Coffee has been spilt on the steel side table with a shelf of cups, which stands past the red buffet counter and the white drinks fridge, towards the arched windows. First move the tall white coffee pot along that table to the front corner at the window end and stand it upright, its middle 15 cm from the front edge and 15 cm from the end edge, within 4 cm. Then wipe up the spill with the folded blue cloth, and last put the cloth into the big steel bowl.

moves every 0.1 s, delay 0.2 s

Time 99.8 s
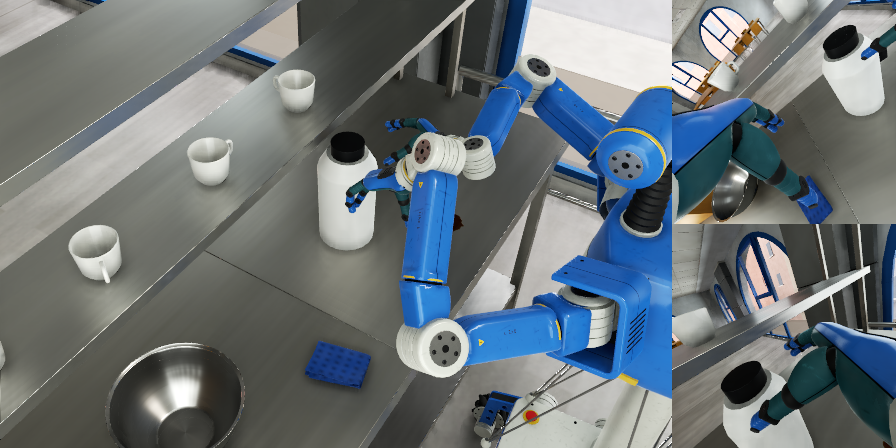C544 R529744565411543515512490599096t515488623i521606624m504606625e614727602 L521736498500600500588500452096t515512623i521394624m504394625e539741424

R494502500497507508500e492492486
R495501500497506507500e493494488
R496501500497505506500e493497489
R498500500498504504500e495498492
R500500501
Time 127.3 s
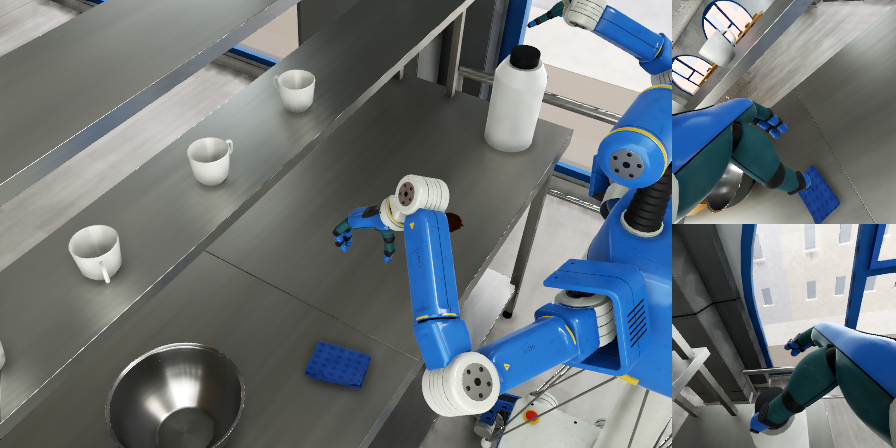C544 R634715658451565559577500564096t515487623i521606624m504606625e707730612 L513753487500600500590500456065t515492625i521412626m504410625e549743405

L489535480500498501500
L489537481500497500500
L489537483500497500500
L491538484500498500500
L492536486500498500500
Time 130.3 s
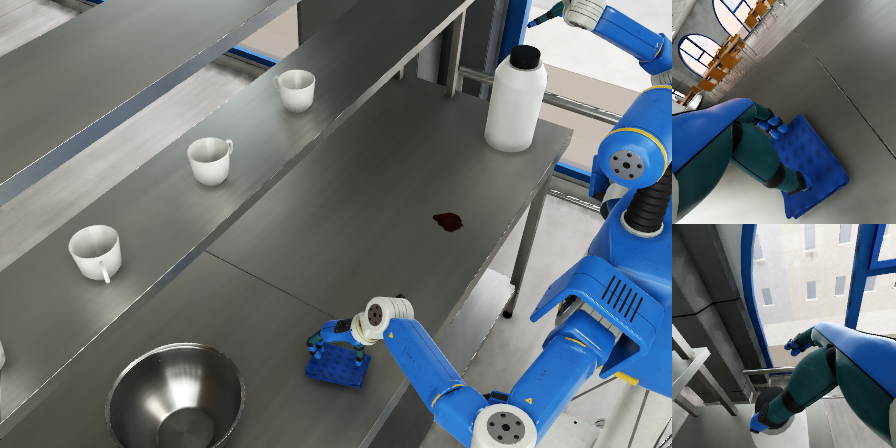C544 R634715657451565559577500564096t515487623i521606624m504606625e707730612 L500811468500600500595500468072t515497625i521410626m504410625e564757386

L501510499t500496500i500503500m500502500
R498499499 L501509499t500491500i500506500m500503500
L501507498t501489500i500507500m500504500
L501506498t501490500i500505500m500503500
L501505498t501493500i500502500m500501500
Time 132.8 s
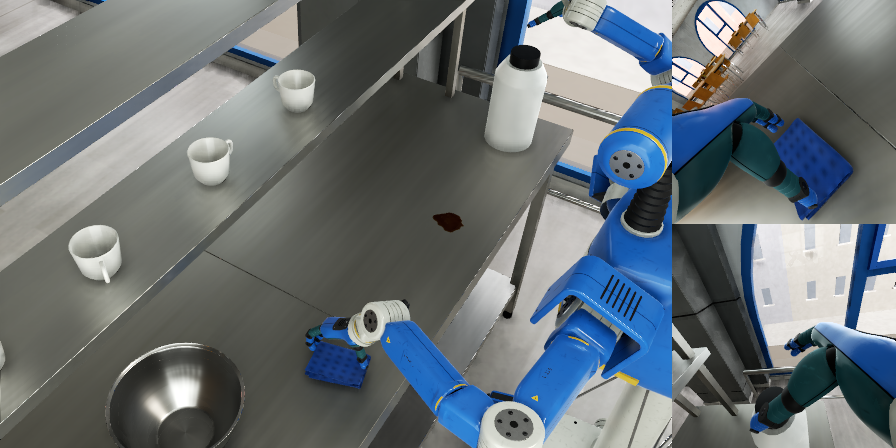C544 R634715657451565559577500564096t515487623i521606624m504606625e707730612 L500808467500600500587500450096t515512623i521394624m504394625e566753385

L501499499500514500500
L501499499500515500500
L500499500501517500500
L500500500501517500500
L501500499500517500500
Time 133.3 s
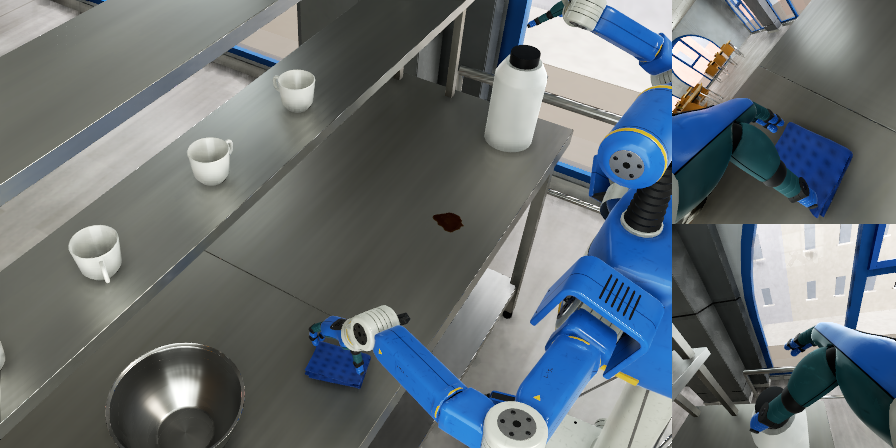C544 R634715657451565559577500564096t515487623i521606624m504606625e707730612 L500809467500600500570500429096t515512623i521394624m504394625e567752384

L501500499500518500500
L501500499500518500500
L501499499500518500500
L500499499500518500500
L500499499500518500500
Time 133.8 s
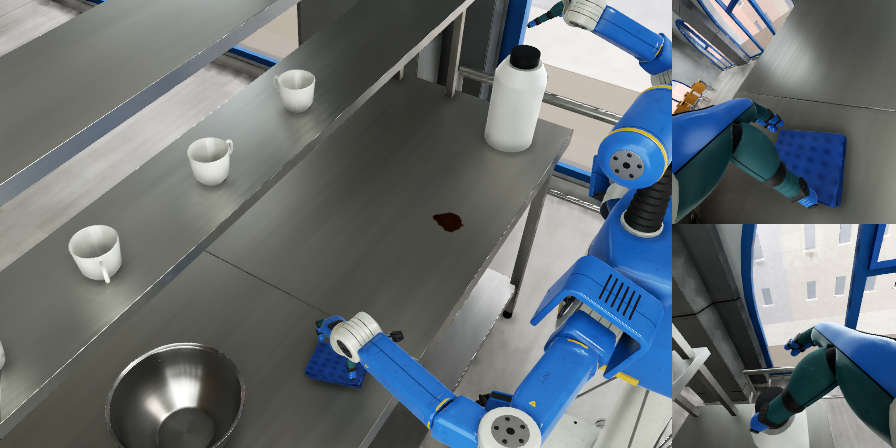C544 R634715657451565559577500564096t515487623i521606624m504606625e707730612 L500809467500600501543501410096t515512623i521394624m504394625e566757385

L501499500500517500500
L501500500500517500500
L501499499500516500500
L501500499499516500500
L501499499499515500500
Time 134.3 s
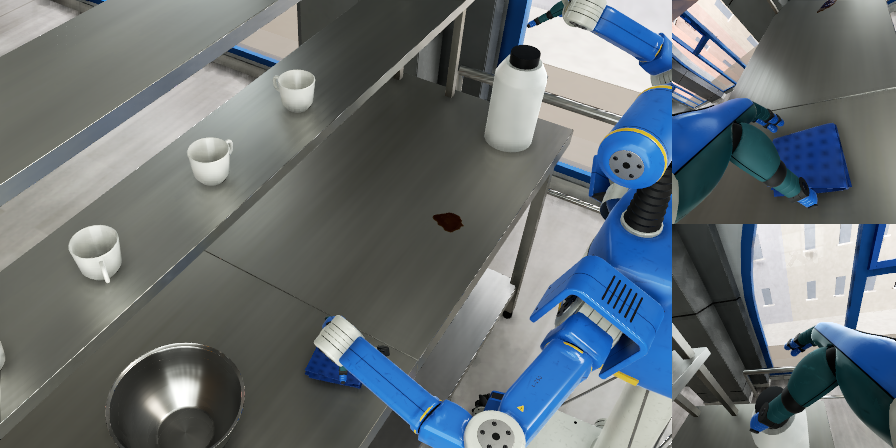C544 R634715657451565559577500564096t515487623i521606624m504606625e707730612 L500809467501600501511501401096t515512623i521395624m504394625e562765389

L500499500500514500500
L501499500500513500500
L501500500500511500500
L501499499500510500500
L501499499500509500500
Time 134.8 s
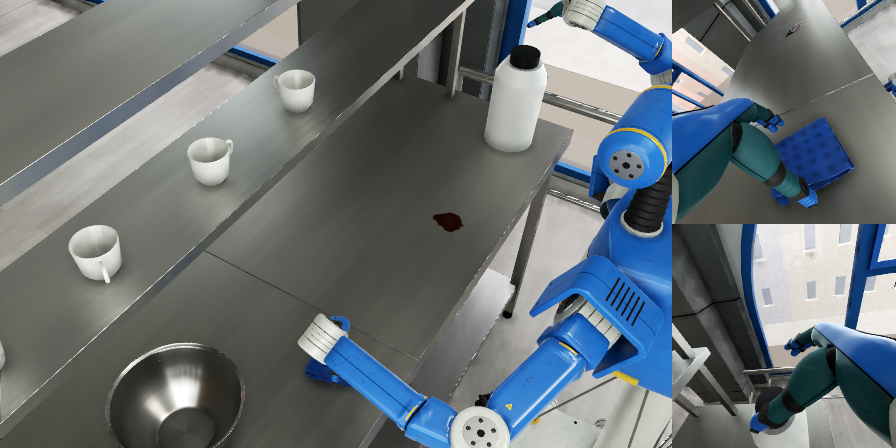C544 R634715657451565559577500564096t515487623i521606624m504606625e707730612 L500810467501600500485501401096t515512623i521395624m504394625e557769394

L501499499500508500500
L500499500500507500500
L501499500500505500500
L501499499500503500500
L501499499
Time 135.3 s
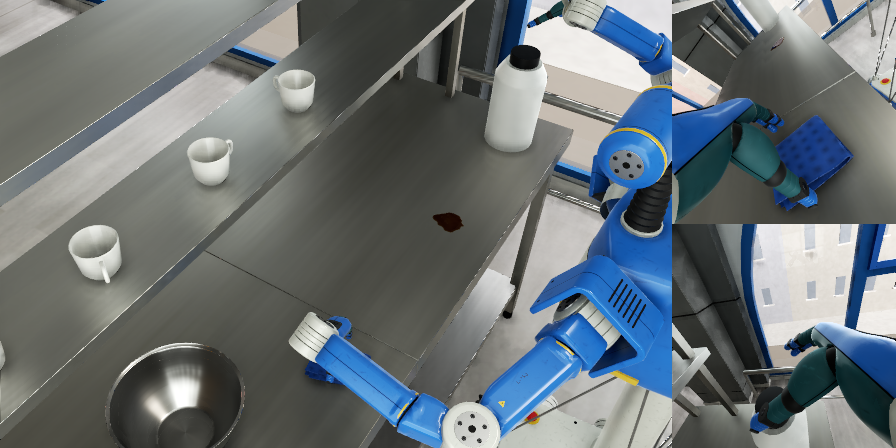C544 R634715657451565559577500564096t515487623i521606624m504606625e707730612 L500810467501600501469501405096t515512623i521395624m504394625e554771398

hold
hold
hold
hold
hold
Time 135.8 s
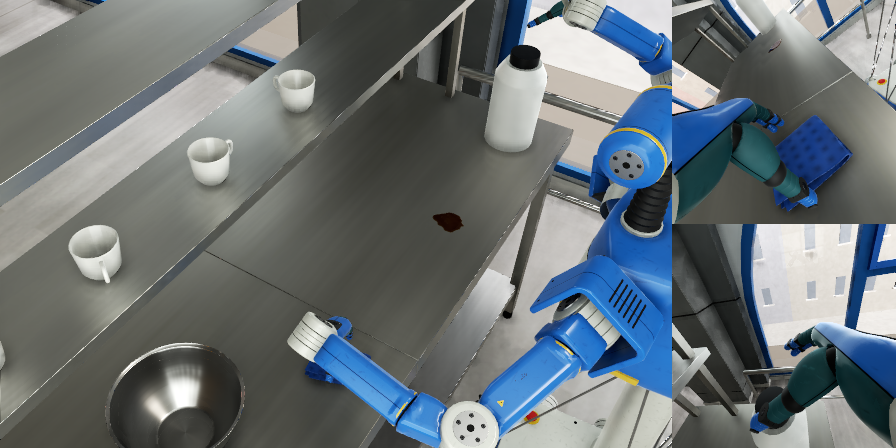C544 R634715657451565559577500564096t515487623i521606624m504606625e707730612 L500810467501600501468501405096t515512623i521395624m504394625e554772398

hold
hold
hold
hold
hold
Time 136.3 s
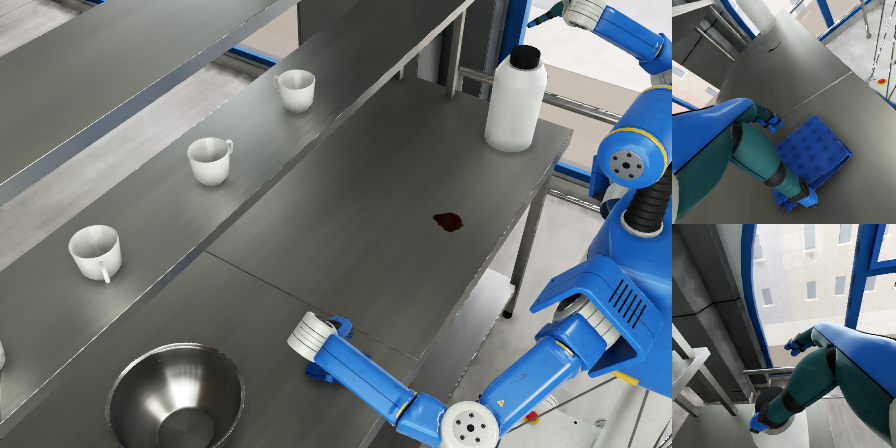C544 R634715657451565559577500564096t515487623i521606624m504606625e707730612 L500810467501600501468501405096t515512623i521395624m504394625e554772398

hold
hold
hold
hold
hold
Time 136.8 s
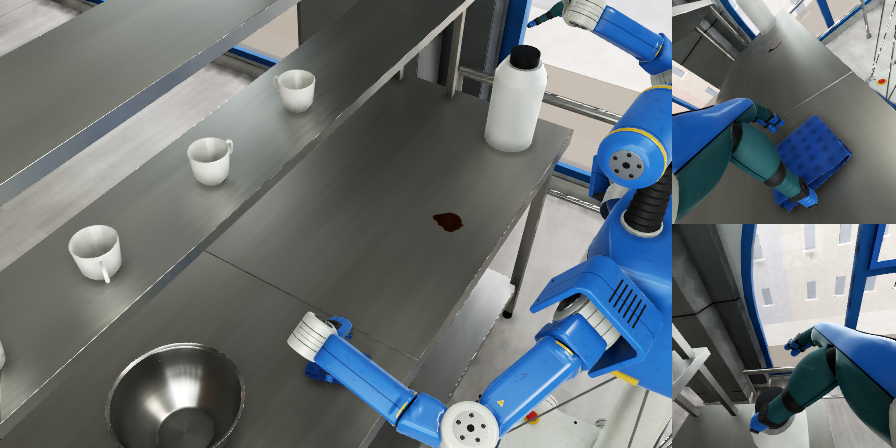C544 R634715657451565559577500564096t515487623i521606624m504606625e707730612 L500810467501600501468501405096t515512623i521395624m504394625e554772398

hold
hold
hold
hold
hold
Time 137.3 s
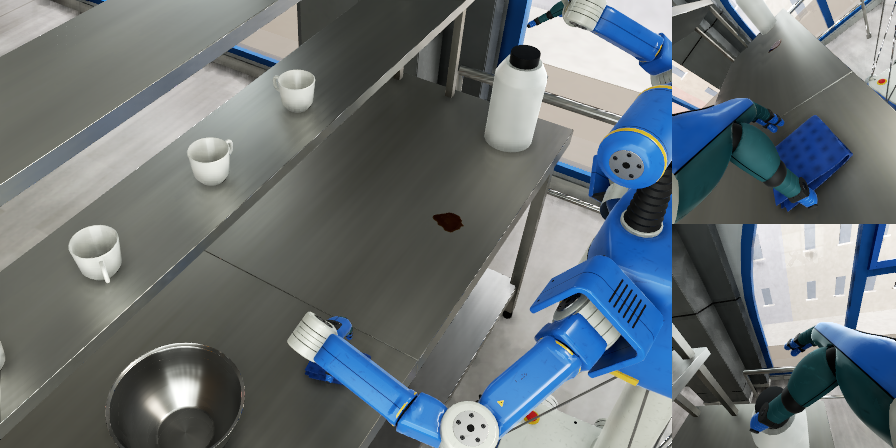C544 R634715657451565559577500564096t515487623i521606624m504606625e707730612 L500810467501600501468501405096t515512623i521395624m504394625e554772398

hold
hold
hold
hold
hold
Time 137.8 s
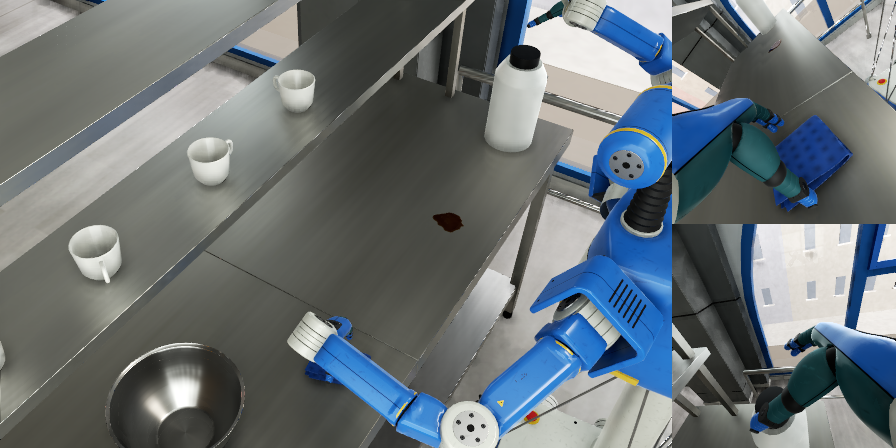C544 R634715657451565559577500564096t515487623i521606624m504606625e707730612 L500810467501600501468501405096t515512623i521395624m504394625e554772398

hold
hold
hold
hold
hold
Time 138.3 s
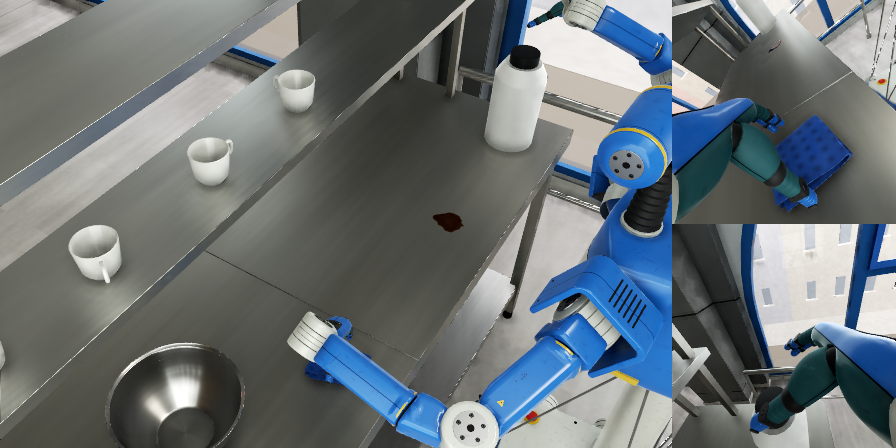C544 R634715657451565559577500564096t515487623i521606624m504606625e707730612 L500810467501600501468501405096t515512623i521395624m504394625e554772398

hold
hold
hold
L501500500
L501503500
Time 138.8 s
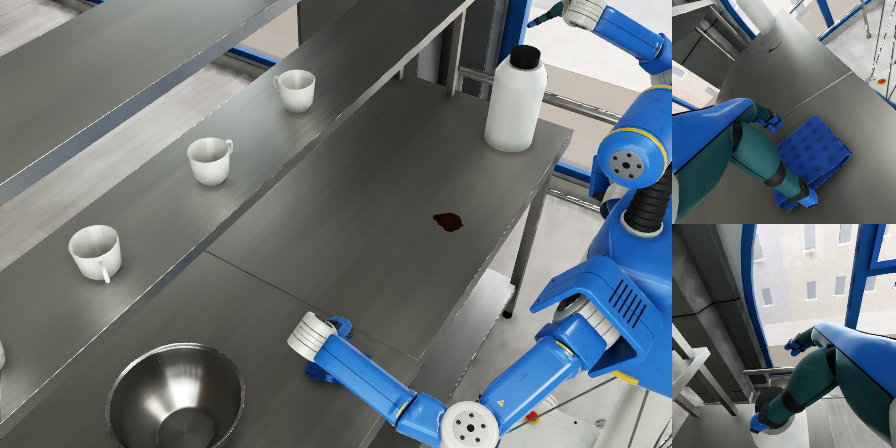C544 R634715657451565559577500564096t515487623i521606624m504606625e707730612 L500810467501600501468501405096t515512623i521395624m504394625e554772398

L501504499
L501504499499500501500
L501504500
L501504500
L501504500e500500500
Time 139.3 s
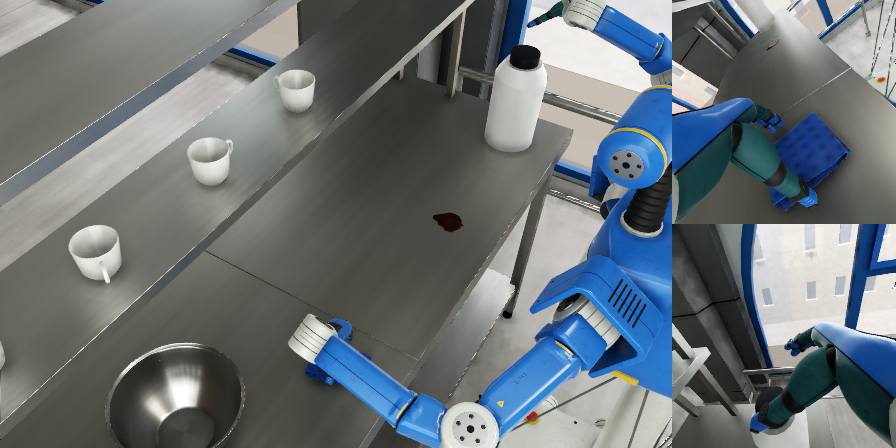C544 R634715657451565559577500564096t515487623i521606624m504606625e707730612 L500812467500600500468500405096t515512623i521395624m504394625e554772398

L501504500e500500500
L501503500e499500501
L501504500
hold
hold
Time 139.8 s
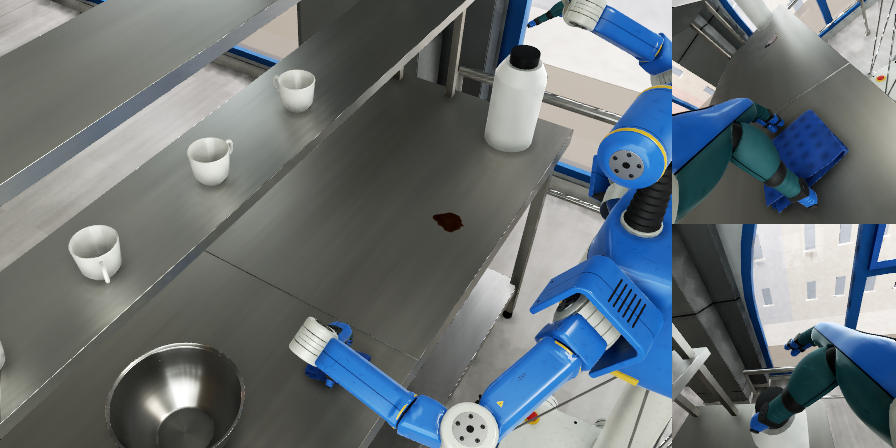C544 R634715657451565559577500564096t515487623i521606624m504606625e707730612 L500815467500600500468500405096t515512623i521395624m504394625e554773398

hold
Lt500491501i500508501m500505500
hold
Lt500492501i500507500m500505500
Lt500499501i500500501m500505500
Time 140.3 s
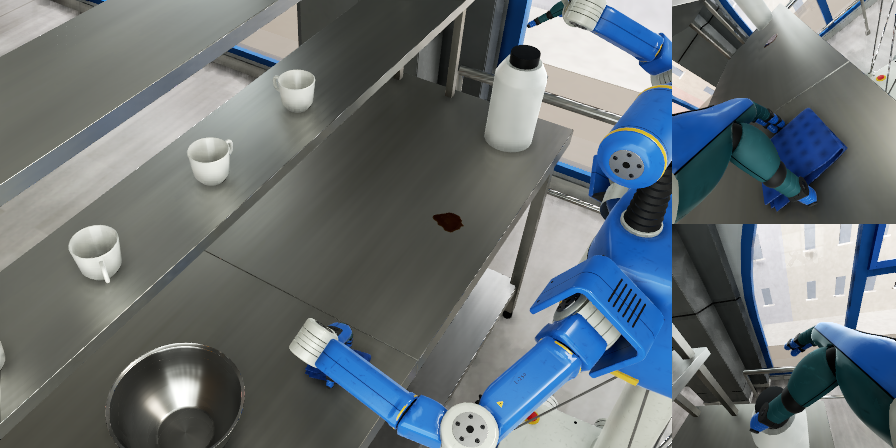C544 R634715657451565559577500564096t515487623i521606624m504606625e707730612 L500816467500600500468500405095t515508624i521399625m504397625e554773398

Lt500496501i500503501m500501500
Lt501481502i500512502m500504501
Lt501468501i499521502m500508501
Lt502460499i499526501m500513500
hold
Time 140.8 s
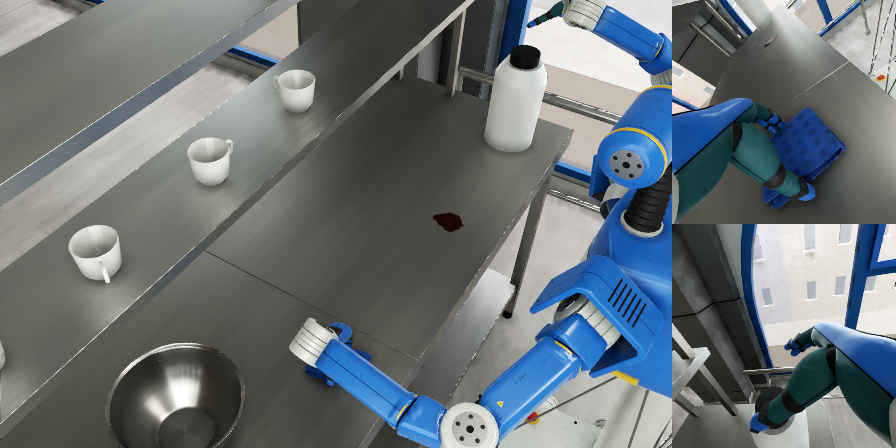C544 R634715657451565559577500564096t515487623i521606624m504606625e707730612 L500816467500600500468500405091t515506624i521400625m504399625e554773398

hold
hold
L501502499
hold
hold
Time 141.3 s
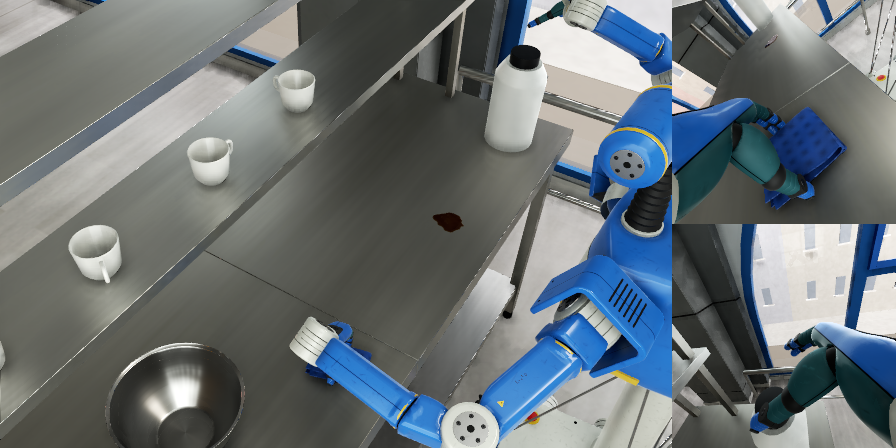C544 R634715657451564559577500564096t515487623i521606624m504606625e707730612 L500815467500600500468500405089t515505624i521401625m504400625e554773398

L501501500
L501500500
L501499500500501500500
L502499500
L503499502
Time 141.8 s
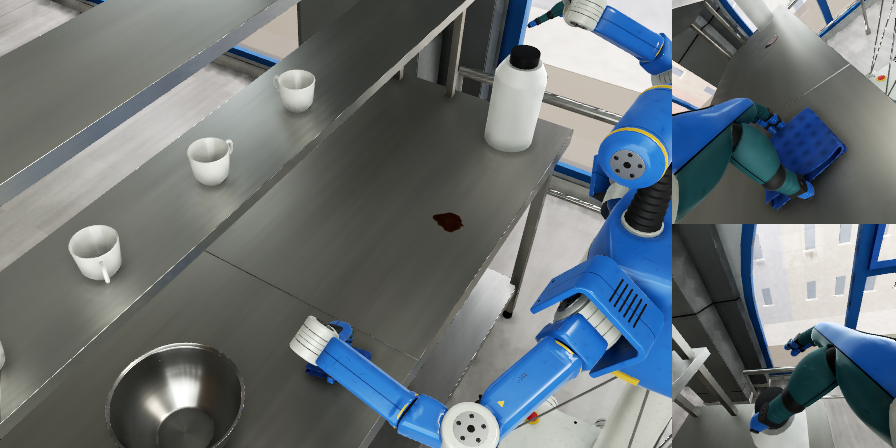C544 R634715657451564559577500564096t515487623i521606624m504606625e707730612 L500814467500600500468500405088t515504624i521402625m504401625e554772398

L504500504
L505501506
L506502509t503470499i500514500m501502500
L508503513500501498500t503480500i500509501m501498501
L511503517t503490500i500499500m500496500
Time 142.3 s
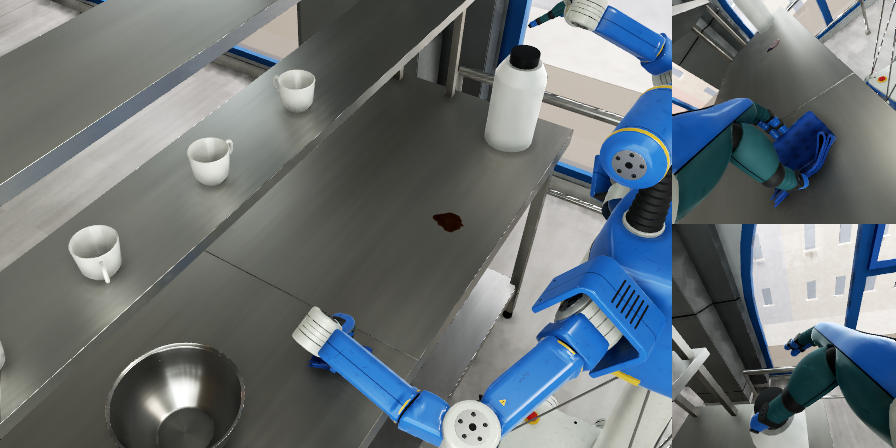C544 R634715657451564559577500564096t515487623i521606624m504606625e707730612 L501809469498600499467499405063t513492625i520416626m504411625e554771398

L514503520t502501500i500493500m500495500
L517502521501501499500t504487497i500512497m500515499
L519495525t502489497i500514497
L517492522501501500500t501489497
L509495511t499502501i501503500m500503500
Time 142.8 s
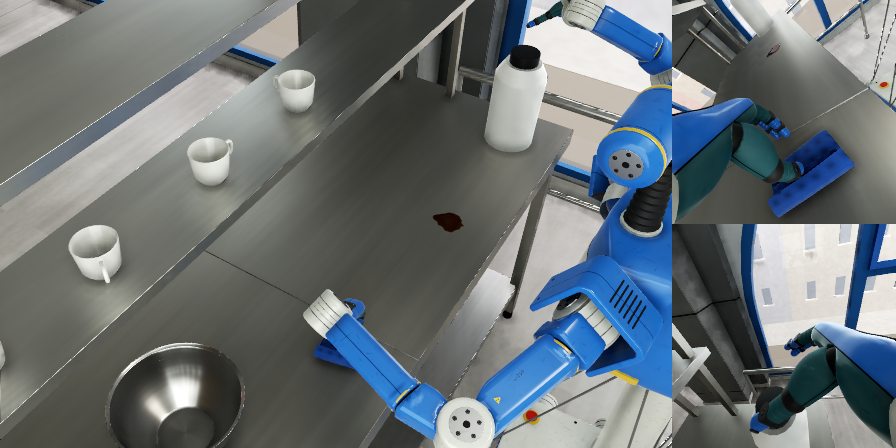C544 R633715658451565559577500564096t515487623i521606624m504606625e707730612 L508808479500600499466499406039t515475624i520425626m504416625e553772400

Li501501501m500504500
Lt499503502m500504500
Lt500499501i500503501m500504501
Lt500497500m500504500
Lt500496500i500504500m500505500
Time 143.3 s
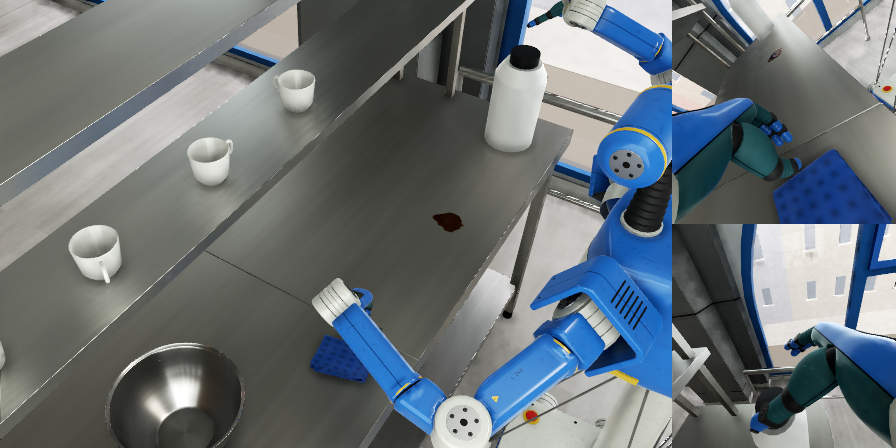C544 R634715658451565559577500564096t515487623i521606624m504606625e707730612 L511807483500600499465499406028t515473624i521432625m504427625e552772401

Lt500496500i500506500m500505500
Li500506500m500505500
Lt500496500i500505500m500505500
Lt500496500i500506500m500505500
Lt500496500i500506500m500505500
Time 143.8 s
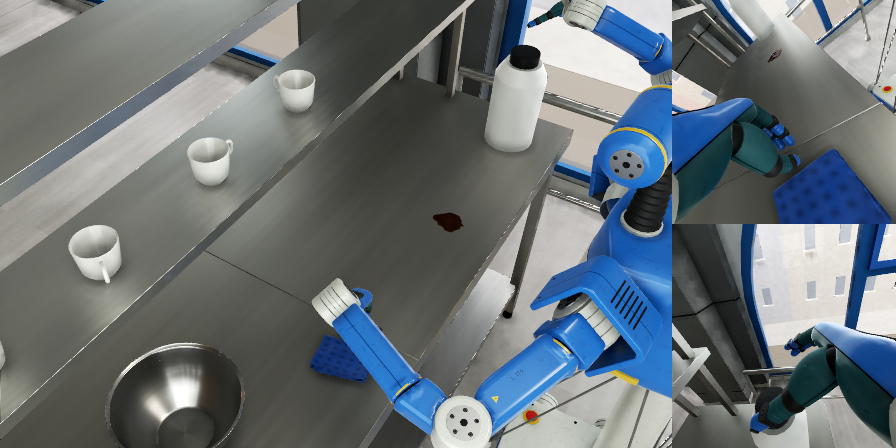C544 R634715658451565559577500564096t515487623i521606624m504606625e707730612 L511807483500600499465499406016t515468624i521440626m504434625e552772401

Lt500496500i500506500m500505500
Lt500496500i500506500m500505500
Lt500496500m500505500
Lt500509500i500491500m500494500
L500499499t500522500i500477500m500483500
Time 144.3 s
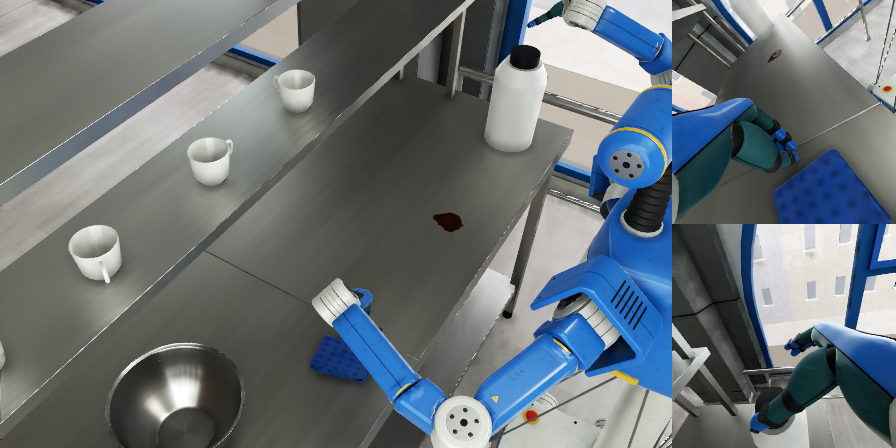C544 R634715657451565559577500564096t515487623i521606624m504606625e707730612 L511807483500600499465499406002t515462624i521448626m505442625e552772401

L500499498t500533500i500468500m500470500
L499498496t500537499i499465500m500466500
L499498495t500531498i500467498m500473501
L498498495m500480499
L497499495m500490499
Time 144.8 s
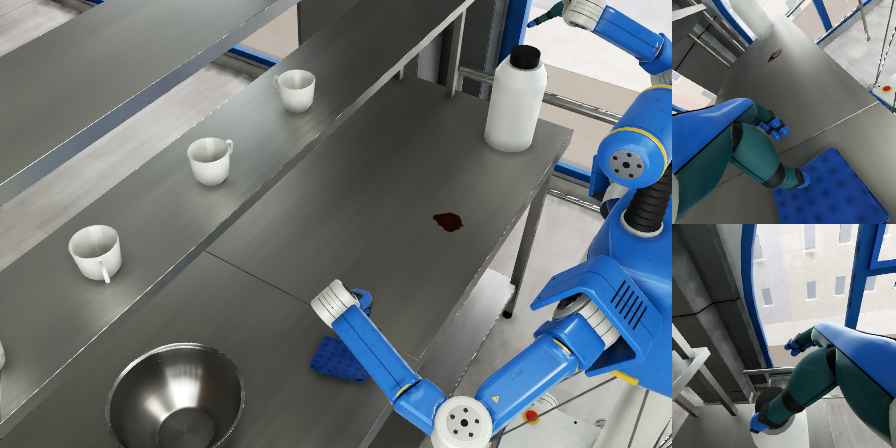C544 R634715658451565559577500564096t515487623i521606624m504606625e707730612 L510807482500600500465500406075t515499625i521410627m504408626e552772401

L497499494
L497499494
L497499493
L497499493
L497499493
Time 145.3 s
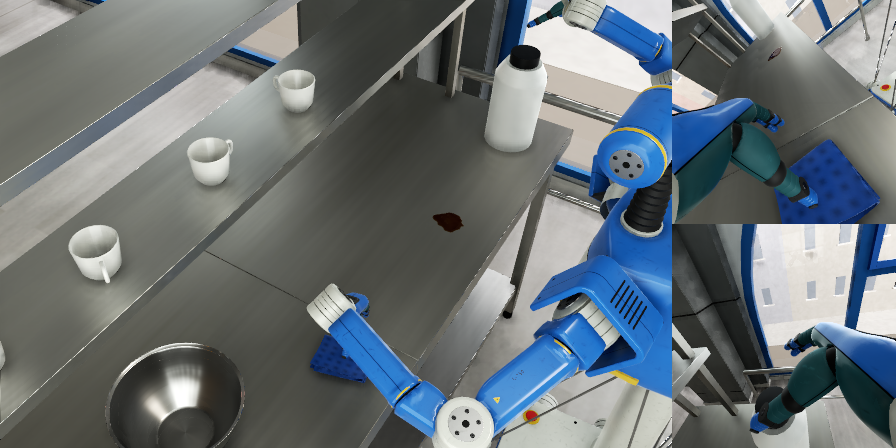C544 R634715657451565559577500564096t515487623i521606624m504606625e707730612 L508807480500600500465500406096t515512623i521395624m504394625e552772400

L497499493
L497499493501501500500
L496499493
L496500493
L497500494
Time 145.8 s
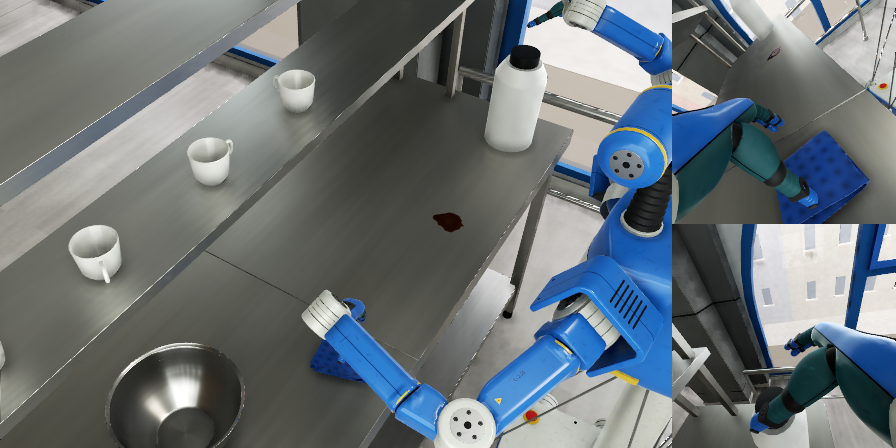C544 R634715657451565559577500564096t515487623i521606624m504606625e707730612 L506807476500600500465500407096t515512623i521395624m504394625e553771400

L497500494
L498499494
L498499495
L498500495
L498501496
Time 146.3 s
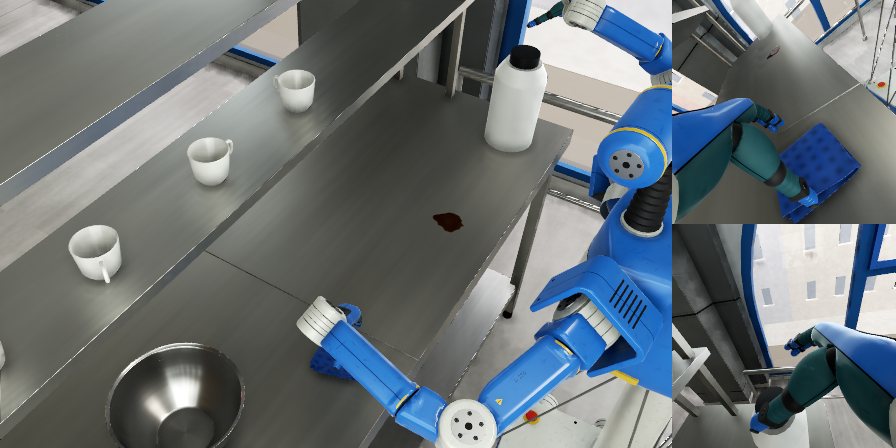C544 R634715657451565559577500564096t515487623i521606624m504606625e707730612 L504808473500600500464500407096t515512623i521395624m504394625e553772399

L499500497501500499500
L499500497
L499500498500501500500
L500501498
hold
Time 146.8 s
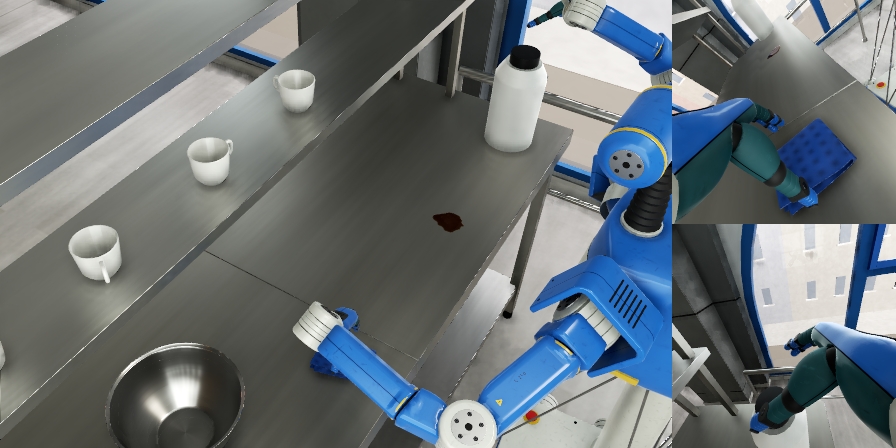C544 R634715657451565559577500564096t515487623i521606624m504606625e707730612 L503809471501600501464501407096t515512623i521395624m504394625e553772399

L500500498
L500500498
L501501499
L501500500501500500500
L501500499
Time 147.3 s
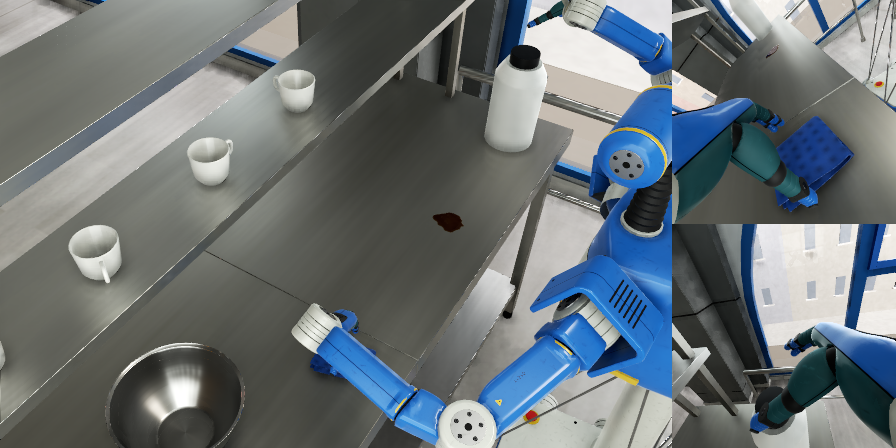C544 R634715657451565559577500564096t515487623i521606624m504606625e707730612 L502809471501600501464501407096t515512623i521395624m504394625e553772399

hold
hold
hold
L500499500
hold
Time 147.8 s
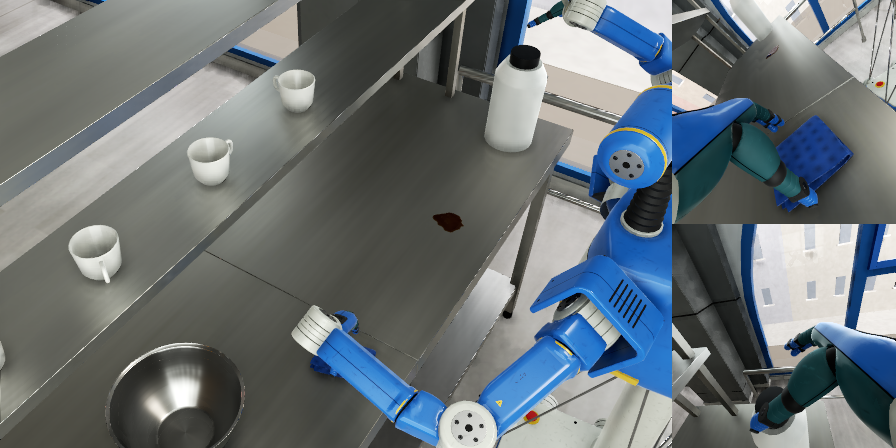C544 R634715657451565559577500564096t515487623i521606624m504606625e707730612 L503810471501600502464502407096t515512623i521395624m504394625e553773399

L501499500
hold
hold
hold
L501500499
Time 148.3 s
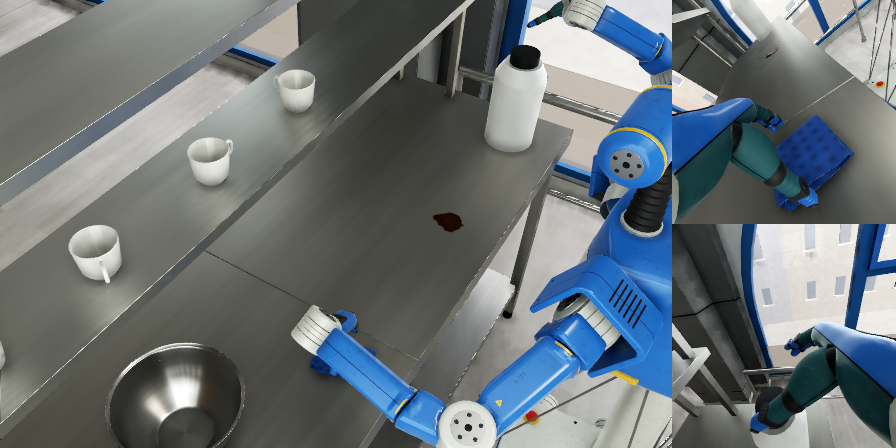C544 R634715657451565559577500564096t515487623i521606624m504606625e707730612 L502810471501600502464502407096t515512623i521395624m504394625e553773399

L501503499
L501504499
L501504499
L500504500
L500505500
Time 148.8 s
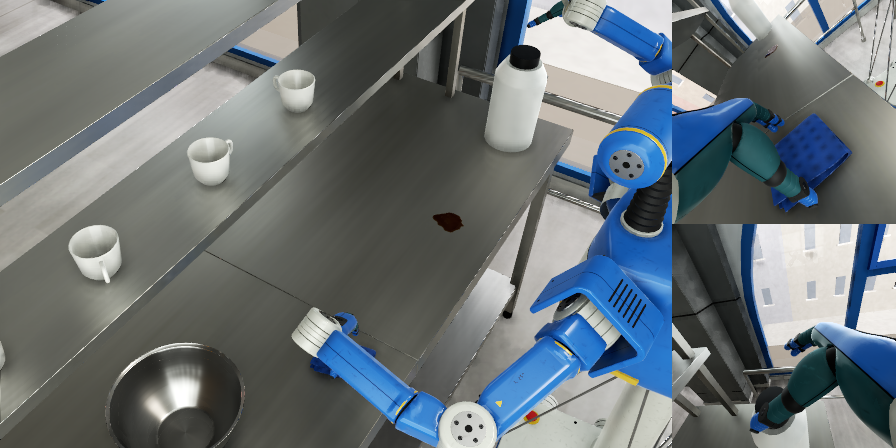C544 R634715657451565559577500564096t515487623i521606624m504606625e707730612 L503812470501600502464502407096t515512623i521395624m504394625e554773399

L501505500
L501504499
L501503499
L501502500
L501502500
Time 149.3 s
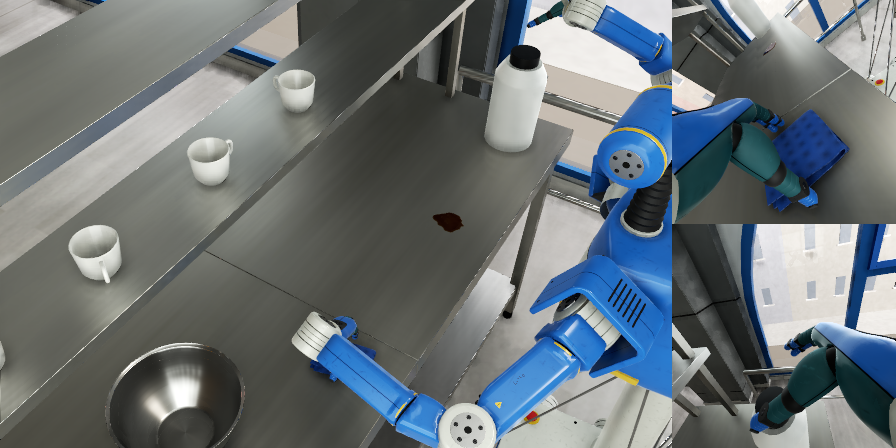C544 R634715657451565559577500564096t515487623i521606624m504606625e707730612 L502815470501600502464502407096t515512623i521395624m504394625e554775399

L501501500
L501501500
hold
L501500499
L501501500
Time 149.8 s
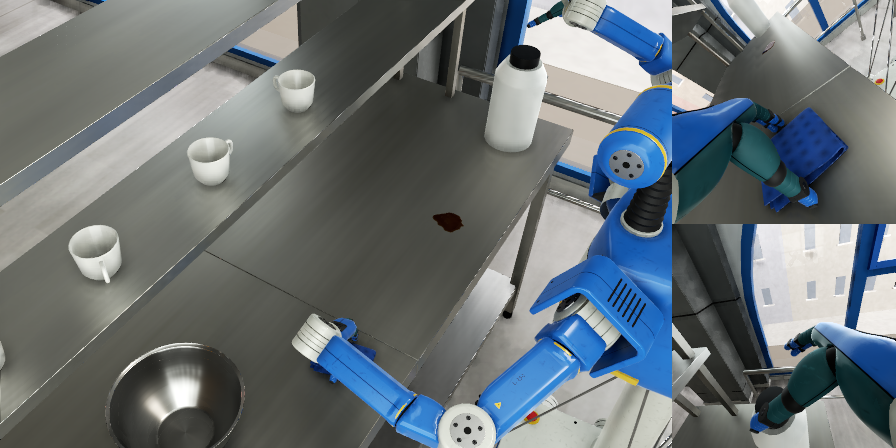C544 R634715657451565559577500564096t515487623i521606624m504606625e707730612 L502816471501600502464502407096t515512623i521395624m504394625e554775399

L501501500
L501501500
L501499499
hold
hold
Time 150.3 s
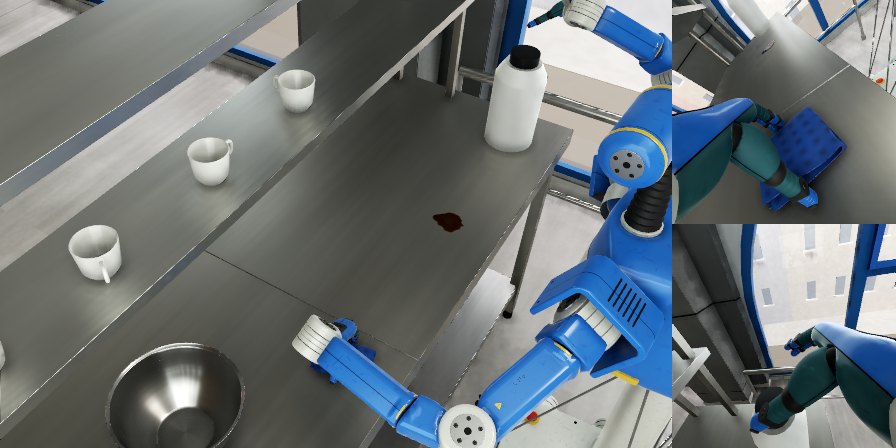C544 R634715657451564559577500564096t515487623i521606624m504606625e707730612 L502817471501600502464502407096t515512623i521395624m504394625e554776399

hold
hold
hold
Lt500491501i500505501m500505500
hold
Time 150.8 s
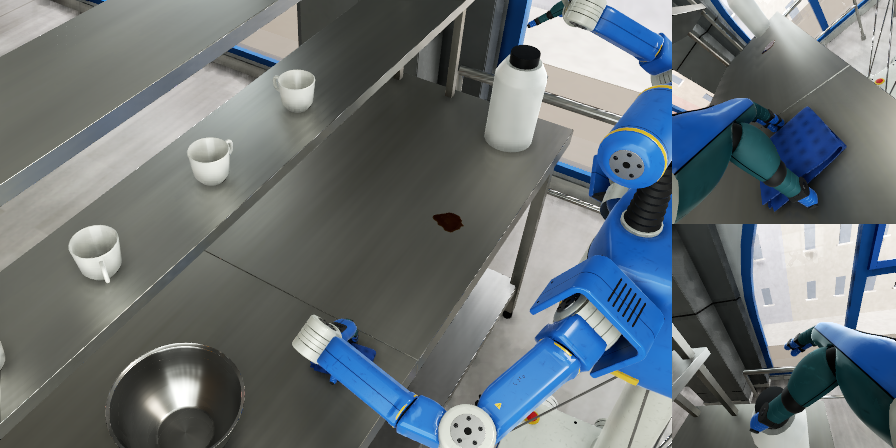C544 R634715657451565559577500564096t515487623i521606624m504606625e707730612 L502817471501600502464502407096t515512623i521395624m504394625e554776399

Lt500492501i500506500m500505500
Lt500499501i500501500m500505500
Lm500505500
Lt500495501i500505501m500501500
Lt500486502i499510502m500502501
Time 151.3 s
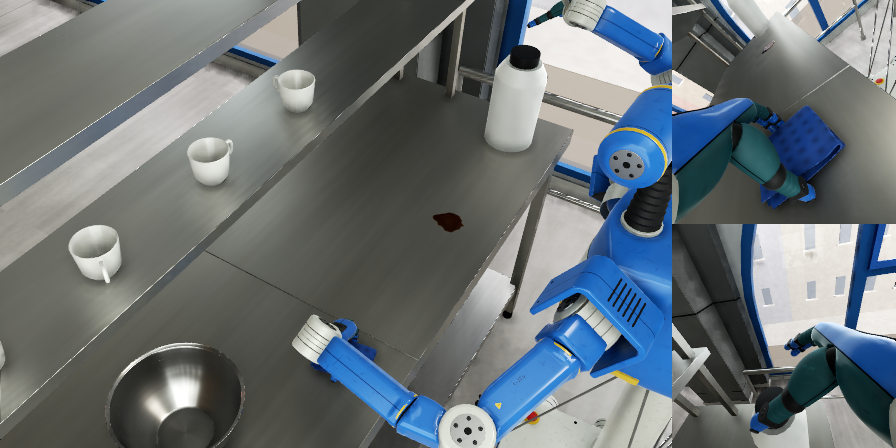C544 R634715657451565559577500564096t515487623i521606624m504606625e707730612 L502817471501600502464502407094t515508624i522398625m504399625e554776399

Lt500478502i499513502m500504501
Lt501476502i499515502m500506501
Lm500507500
hold
hold
